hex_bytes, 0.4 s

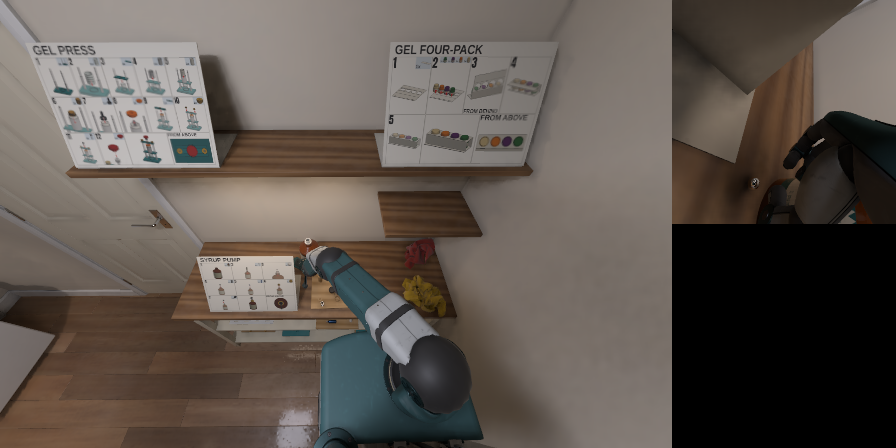R -177 1076 583, 19 91 36, -89 0 46, 12, tips 17 28 106, 17 66 107, 6 43 74. Base. Camera 1912, 0 78 63, 100 0 0

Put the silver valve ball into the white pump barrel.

8127F184A800800800DFC800800800800800800800800800800800800
